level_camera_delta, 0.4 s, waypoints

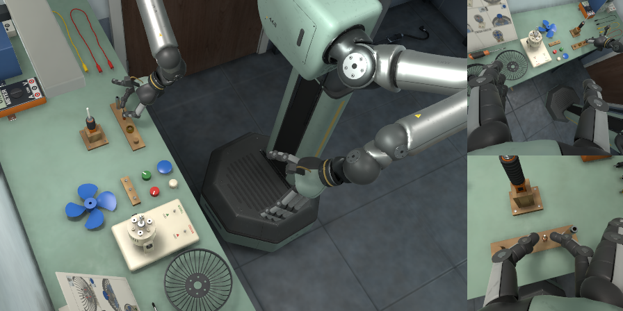R -198 1386 977, -66 73 -18, -32 -5 95, 17, tips 0 -19 144, 23 100 132, 0 16 145, -23 101 130. L 209 1049 550, -66 73 16, 3 -18 98, 126, tips 0 76 145, 23 -74 147, 0 -74 147, -23 -74 147. Base. Camera 2250, 10 86 51, 99 -11 0

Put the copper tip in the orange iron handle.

R501502500500500500504t500499501i500504497m500502501r500501498 L500500500500500500500 B500500500
